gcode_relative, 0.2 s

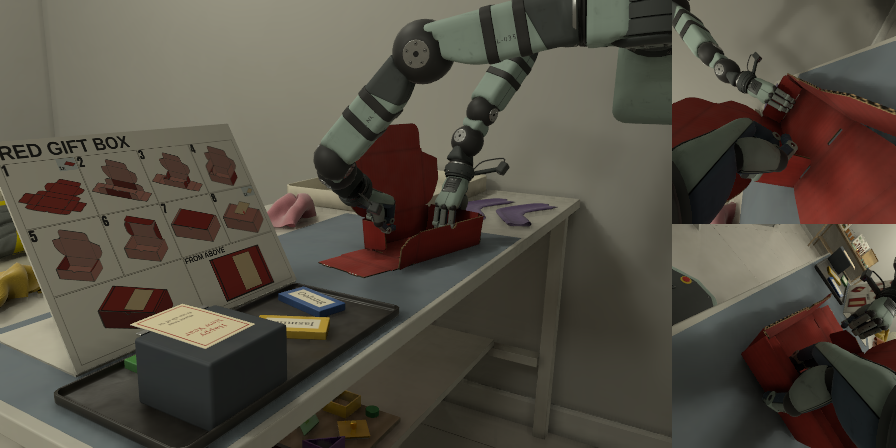R 457 -116 800, -1 -17 -98, 5 98 -17, 24, tips 13 21 105, 17 58 105, 4 57 106, -11 58 102. L 529 80 824, 9 -28 -95, 18 95 -26, 0, tips 29 -55 86, 17 -35 53, 4 -34 54, -9 -32 49. Base. Camera -48 1101 1123, 54 -81 -23, -83 -56 1

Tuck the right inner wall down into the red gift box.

T1 G91 G1 X0.0 Y0.0 Z0.0 A0.0 B0.0 C0.0 S21.3
T1 M100 (index) 1.0 -0.7 0.3
T2 G91 G1 X-1.4 Y0.4 Z-5.8
